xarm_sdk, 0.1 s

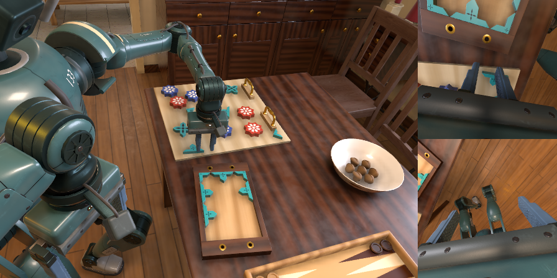R 310 -201 290, 0 0 -100, -18 -98 0, 110. L 373 254 74, 0 0 -100, -92 -39 0, 31. Base. Camera 495 -372 701, -13 72 -68, 97 25 8
right.set_servo_cartesian([310.1, -201.3, 289.7, -179.8, 0.0, -10.4])
right.set_gripper_position(850)
left.set_servo_cartesian([373.0, 253.7, 73.9, -179.8, -0.3, -66.9])
left.set_gripper_position(237)
base.move(0.0, 0.0, 0.0)

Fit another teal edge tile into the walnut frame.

right.set_servo_cartesian([310.2, -201.4, 289.8, -179.9, -0.1, -10.4])
left.set_servo_cartesian([336.8, 283.5, 64.9, -180.1, 0.1, -65.9])
